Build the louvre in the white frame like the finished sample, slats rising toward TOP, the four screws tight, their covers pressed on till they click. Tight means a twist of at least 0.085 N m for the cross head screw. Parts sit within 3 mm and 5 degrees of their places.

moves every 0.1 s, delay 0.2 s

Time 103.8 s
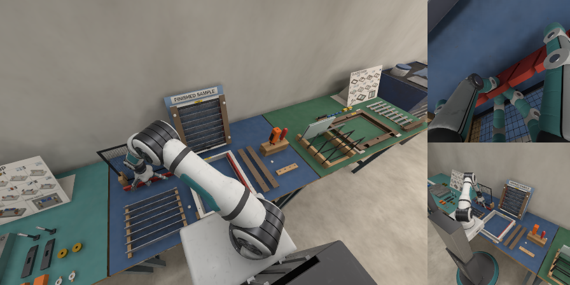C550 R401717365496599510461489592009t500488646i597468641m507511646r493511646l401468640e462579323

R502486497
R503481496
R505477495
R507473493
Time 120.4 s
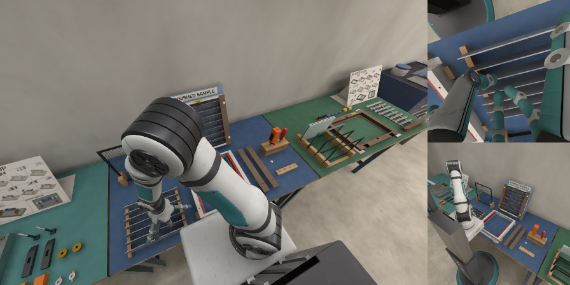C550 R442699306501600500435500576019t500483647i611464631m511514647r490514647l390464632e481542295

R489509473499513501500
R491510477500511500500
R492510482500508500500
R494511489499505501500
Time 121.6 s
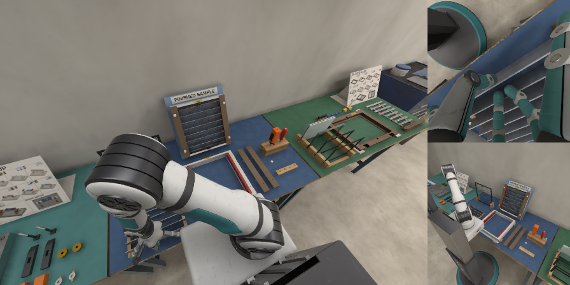C550 R433710288500600500461500592019t500483647i611464631m511514647r490514647l390464632e468552286

hold
R500501500
R500503500
R500505500
R500507500
R500508500
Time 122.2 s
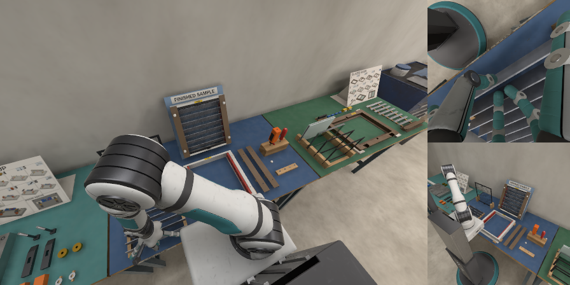C550 R432711288500600500461500592019t500483647i611464631m511514647r490514647l390464632e468552286

R501508500
R502506500
R501504500
hold
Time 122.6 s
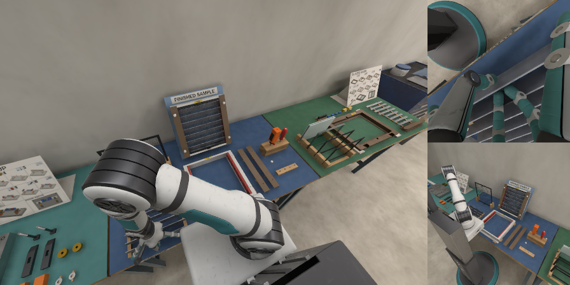C550 R432715288500600500461500592019t500483647i611464631m511514647r490514647l390464632e465555286

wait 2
Rt500504500i502499498m498498500r502497500l497499497
Rt500505500m497496500r503496500
Rt500505500r503496500
Rt500505500m497496500r504496500
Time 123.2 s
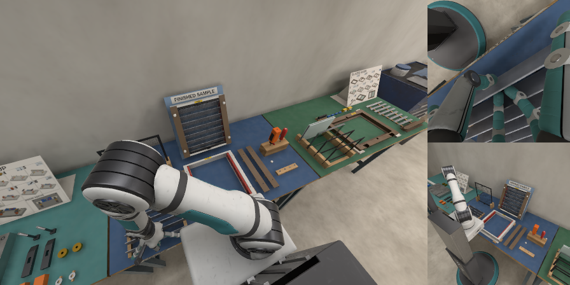C550 R432715288500600500461500592018t500483647i611464631m511514646r490514647l390464632e464556286

Rt500505500m497496500r504496500
Rt500505500m497496500r504495500
Rt500505500m496495500r505494502l498499498
Rt500501499m495494501r504495501
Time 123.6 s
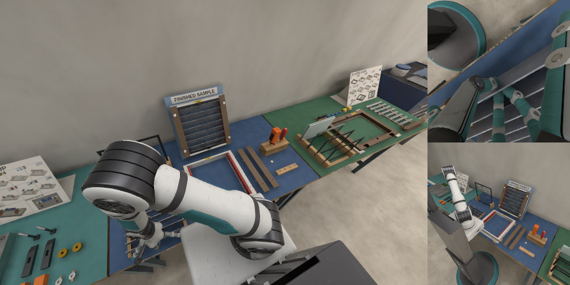C550 R432715288500600500461500592007t500490647i611464631m508510647r493509647l389464631e464556286

Rt500502499r504496497
Rt500510494i500500499m493492493r508489491l500500499
Rt500519488i497501502m489488486r512484485l503501502
Rt500524483i495502505m487484482r515481482l506502505
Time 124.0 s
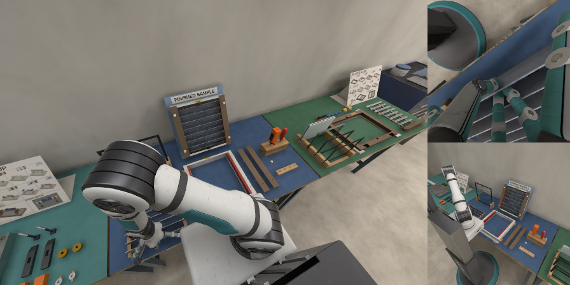C550 R432715288500600500461500592003t500491648i611464631m507507650r494507651l389464631e464556286

Rt500522485i494502505m487484485l506502504
R501497500i496501503r515479485l504501503
R501494500i496501503l502501501
R502490500i497501502
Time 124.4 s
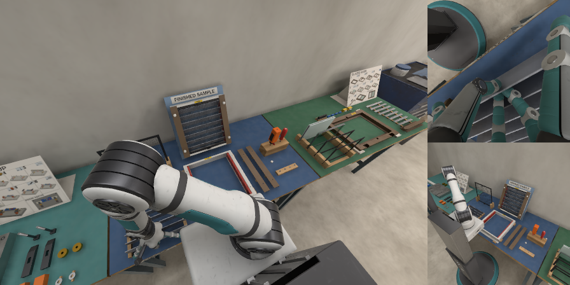C550 R432716288500600500461500592000t500494646i605466636m506507647r495507649l397467638e464556286

R502486500i497501502r515478484l499500499
R502481500
R503478501i497501502
R506477504499500499500
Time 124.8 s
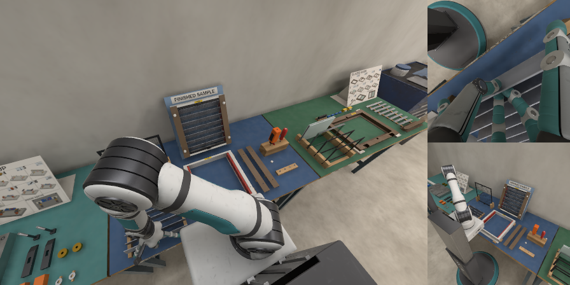C550 R432712288500600500461500592000t500494646i600467639m506507647r495507650l403469642e467553286

R511477509497500499500i497501502m487484487r515478483
R519481517493500497500
R526488526489500495500
R532494532486500494500
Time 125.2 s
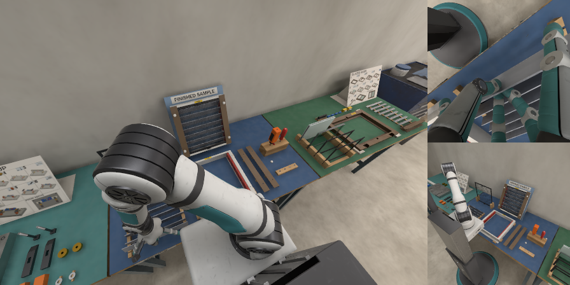C550 R435703290501600498461502592000t500494646i598468641m506507647r495506650l405469643e474546287

R535496534485500494500
R537497535485500493500
R537498535485499493500
R537499534485499494500i499500500m487485488r516478482l496498497
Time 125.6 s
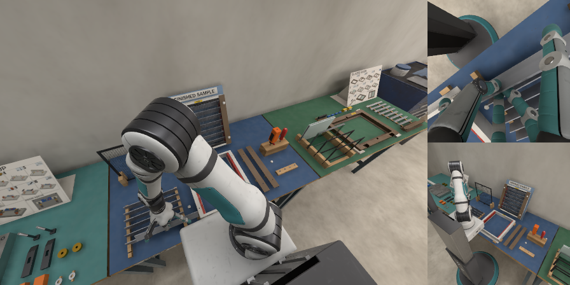C550 R447699302508597479462523590000t500494646i597469642m506507647r495506650l405469643e480544301

R538501533487500494500
R539502532490500494500
R541504530491499495500i497501502r516477482
R541505529492499496500
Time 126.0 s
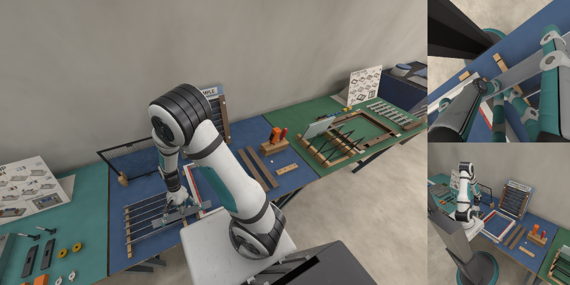C550 R463699316516589458465545582000t500494646i596469642m507507648r495507650l405469643e484549318

R541505528493499496500
R540504527493499496500
R540503528493499496500t501520486i500500499m488486488r517477481
R541504529493499496500
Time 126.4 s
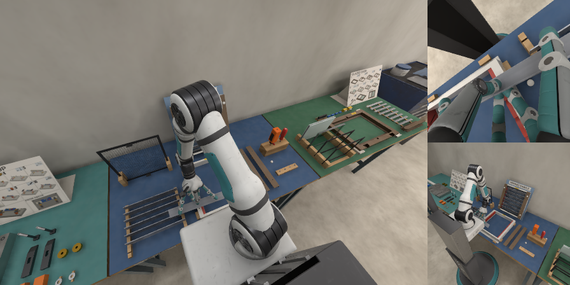C550 R480700328521582447467557575000t500494646i593469644m506507648r495506650l405469643e490554332

R541505529493499496500
R537506525494499496500t501520486i497501501
R532506520496499496500
R525506514498499497500
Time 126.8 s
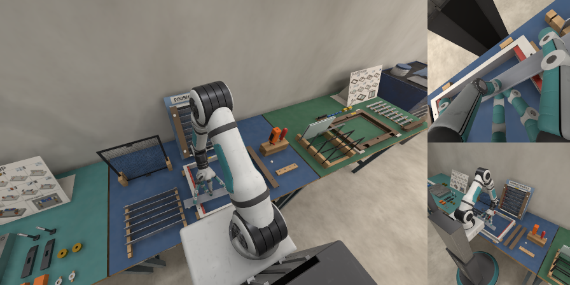C550 R497702340524574438470567568000t500494646i593470643m507507648r496506650l405469643e499561344

R518506508
R514506504
R512505503t501520486m488487489r517476480
R511504503
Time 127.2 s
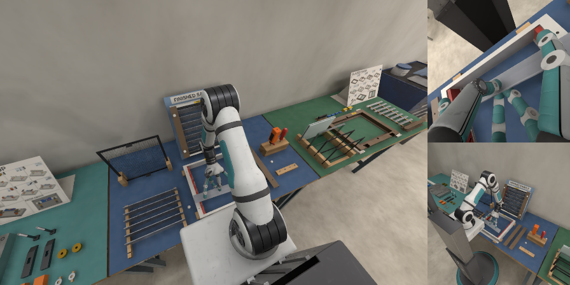C550 R507705346527570434472571565000t500494646i590471645m507507648r496506650l405469643e504567350

R509503503
R506502502t501520486
Rt501520486
Rt501520486r518476480
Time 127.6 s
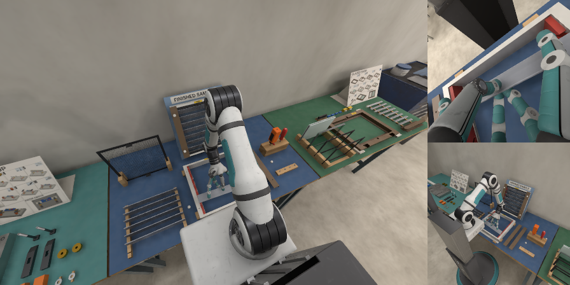C550 R512707348527571435472571565000t500494646i590471645m507507648r496506650l405469643e507568352

Rt501520486m488488490
Rt501520486
Rt502520486r518476479
Rt502520486
Rt502520486
Rt501520486m486483485r517476480
Rt501520486
R501499499502500500500t502520486m486484486
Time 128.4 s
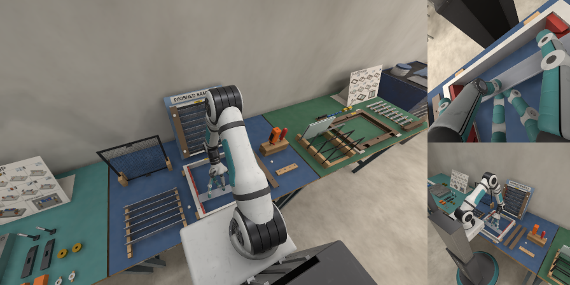C550 R512707348528571435472571565000t500494646i590471645m507507648r496506650l405469643e507568352

R500499498503499500500t502520486
R500499497504499500500t502520486
R500500497505499500500t502520486
R500499498506498500500t502520486
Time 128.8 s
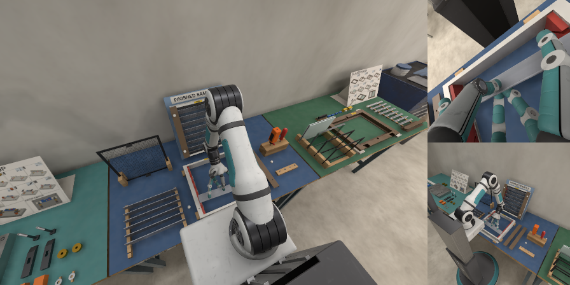C550 R512707348528572437472569566000t500494646i590471645m507507647r496506650l405469643e506567351

R500499498506499500500t502520486r517475480
R501499497506499501500t502520486
R502500496505500501500t502520486
R502499497504500501500t502520486
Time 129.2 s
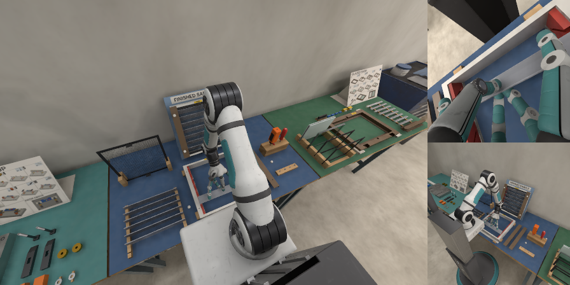C550 R512707347529577443471564571000t500494646i590471645m507507647r496506650l405469643e506564349

R501499498502500501500t502520486r517475479
R501499499t502520486
Rt502520486
Rt502520486
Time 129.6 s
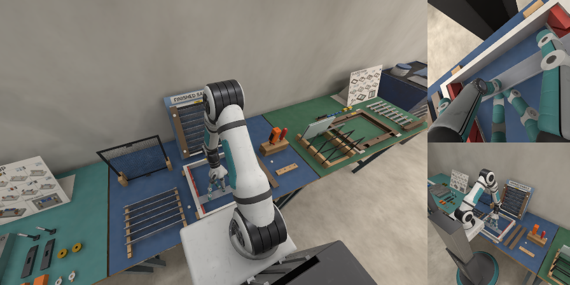C550 R512708346528581448470559575000t500494646i590471645m506507647r496506650l405469643e506561347

Rt502520486m485485486r516475479
Rt502520487
Rt502520487
Rt502520487
Rt502520486
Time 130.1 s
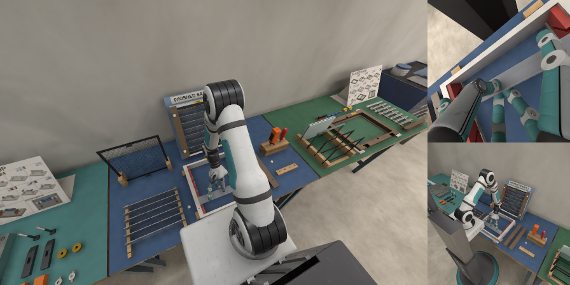C550 R512708346528581448470559575000t500494646i590471645m506507647r496506650l405469643e506561347

Rt502520486r516474479
R501500499500499500500t502520486
R501500499500499499500t502520486
R501500499500499499500t502520486
R501500499501499499500t502520486
R502500498501499499500t502520486
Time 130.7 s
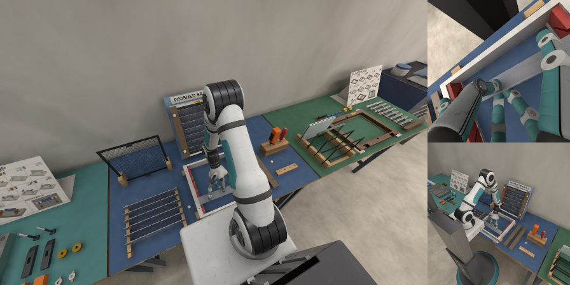C550 R512708346529580448469559574000t500494647i590471645m506507647r495506650l405469643e506561347

R502501497t502520487
R502502497t502520487
R502503497t502520487
R502503497t502520486
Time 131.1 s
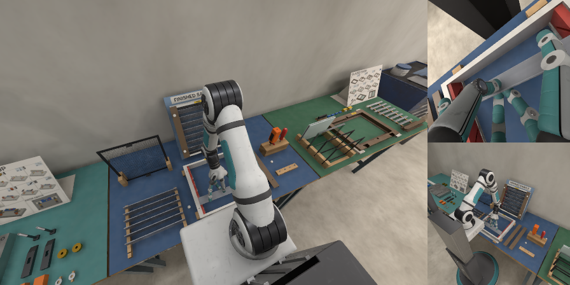C550 R512708346531580449469559574000t500494647i590471645m506507647r495506650l405469643e505562347

R502503496t502520486
R503503495500499500500t502520486
R503504495t502520486
R502505494t502519486
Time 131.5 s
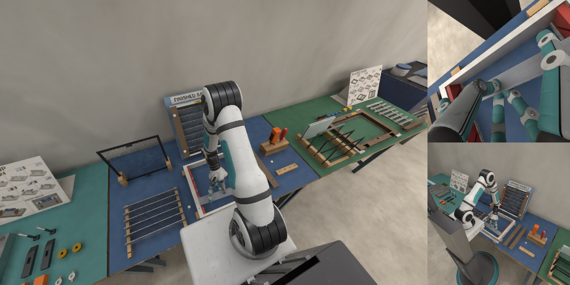C550 R513710344531580449469559574000t500494647i590471645m506507647r495506650l405469643e505562347

R502505494t502519486r516473478
R503503495t502519486
R503501497t502520487
R502500498t502520487
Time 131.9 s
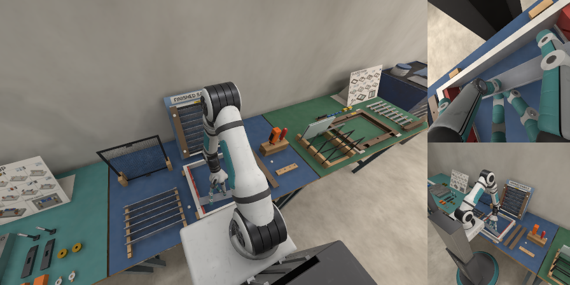C550 R514712342531580449468559574000t500494646i590471645m506506647r495506650l405469643e504564348

Rt502520487
Rt502520487
Rt502520487
Rt502520487m486486487
Rt502520487r515473478
R501499500501500499500t502520487
R500499500501500498500t502520487
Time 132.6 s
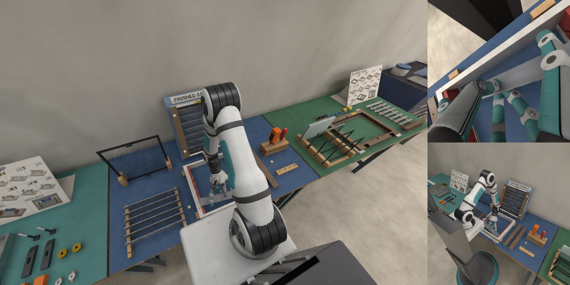C550 R514713342531580449468559574000t500493647i590471645m506506647r495506650l405469643e504564348

R500497501501500498500t502520486
R501496502501499497500t502520486m487484486
R501495503501499497500t502520486
R500496503501499497500t502520487m487485487r515472478
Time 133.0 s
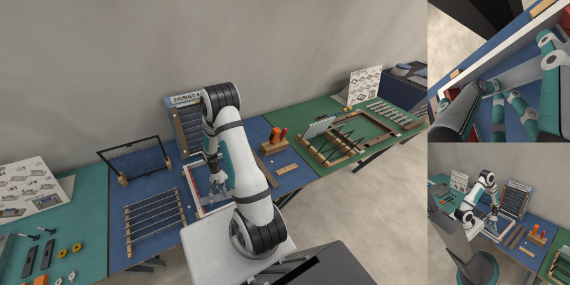C550 R514712342533580450470559575000t500493647i590471645m506506647r495506650l404469643e504564348

R499497503501498498500t502520487
R499497503501497498500t502520487
R500497504501498498500t502520486
R500497503501498497500t502520486
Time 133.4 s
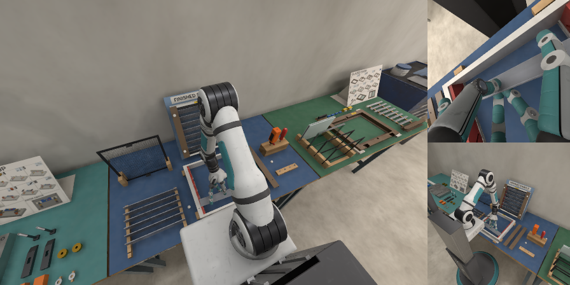C550 R514711344537579452470559575000t500493647i590471645m506506647r495506650l404469643e502563347

R500497502501498497500t502520486
R500497502501497498500t502520487
R500497502501498499500t502520487
R500498502501498499500t502520487
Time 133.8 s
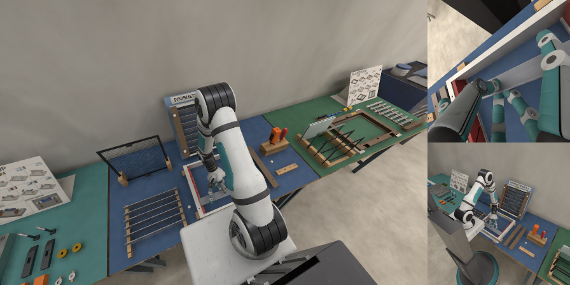C550 R513710345541579454470559575000t500493647i590471645m506506647r495506650l404469643e500563346

Rt502520487
R501499500t502520487
R501499499500500499500t502520487
Rt502520487
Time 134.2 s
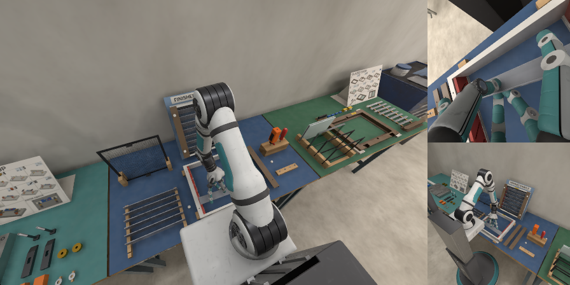C550 R513709346543579456469559574000t500493647i590471645m506506647r495505650l404469643e499563346

Rt502520487
Rt502520487m486485487r514472478
Rt502520487
Rt502520487
Rt502520487
R502500500t502520487
Rt502520486
Rt502520486
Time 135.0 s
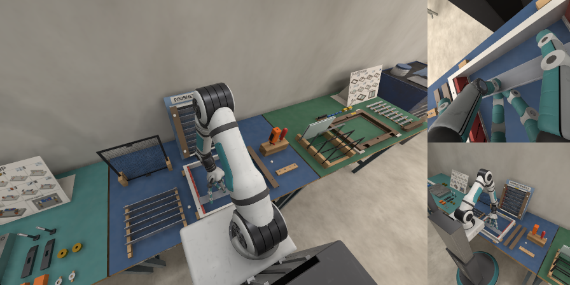C550 R513709346544578456469559574000t500493647i590471645m506506647r495505650l404469643e499563345

Rt502520486
Rt502520487
Rt502520487
Rt502520487
R502500499t502520487
R503500498501499500500t502520487
R503501497t502520487m486486486
R503501497500498499500t502520487
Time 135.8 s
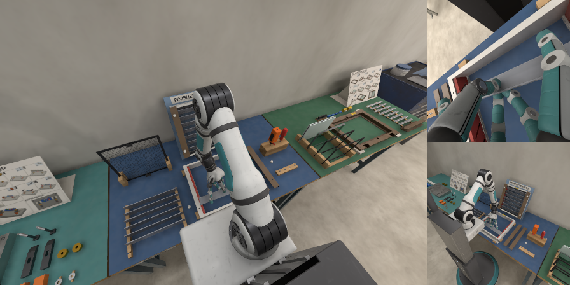C550 R513709346544578456469559574000t500493647i590471645m506506647r495505650l404469643e499563346

R503502497t502520487
R503502496t502520487
R503502496t502520487
R503503496t502520487
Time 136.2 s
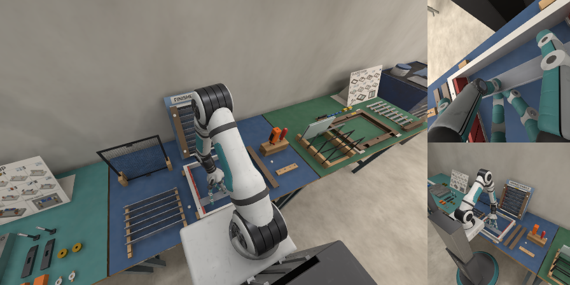C550 R513710345545578457468559574000t500493647i590471645m506506647r495505650l404469643e499564346

R504503495501499499500t502520487
R504503495t502520487
R504503495500500500500t502520487
R504502496t502520487
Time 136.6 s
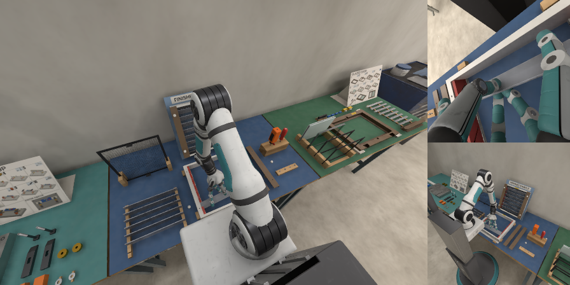C550 R514712343546578458468559574000t500493647i590471645m506506647r495505650l404469643e498564346

R504502497t502520487
Rt502519487
Rt502519487
Rt502519487m485486487
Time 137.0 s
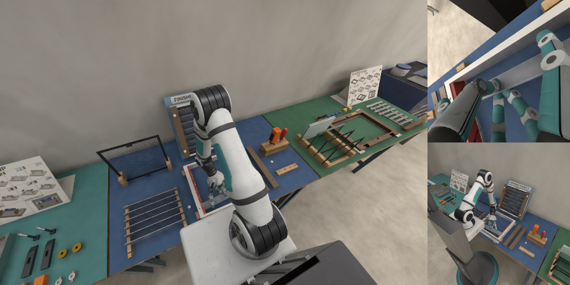C550 R514713342546578457468559574000t500493647i590471645m506506647r495505650l404469643e498565346

Rt502519487
Rt502519487
Rt502519487r513472478
Rt502519487
R503500498t502519487
R503501497499501500500t502519487
R504501497499502501500t502519487
R504502496499502501500t502519487
R504503495499502501500t502519487m487485487
R505504495498502501500t502519487r513471478
